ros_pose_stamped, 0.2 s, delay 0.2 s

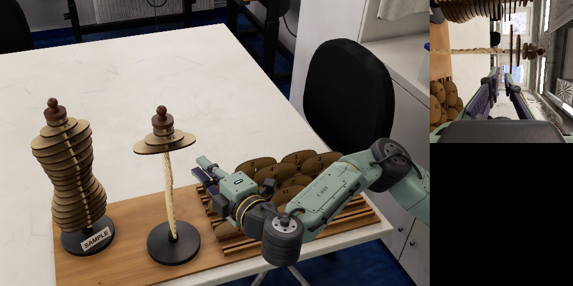R 189 681 327, 68 73 -7, 6 4 100, 12. Base. Camera -487 493 950, 76 18 -62, 23 -97 0
pose: {position: {x: 0.1894, y: 0.6807, z: 0.3268}, orientation: {x: 0.272, y: 0.678, z: 0.638, w: 0.242}}
gripper: {position: 0.0120}
base: {forward: 0.0000, left: 0.0000, turn_left: 0.000}

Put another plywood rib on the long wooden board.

pose: {position: {x: 0.1918, y: 0.6968, z: 0.3459}, orientation: {x: 0.256, y: 0.658, z: 0.660, w: 0.256}}
base: {forward: 0.0001, left: 0.0000, turn_left: 0.000}
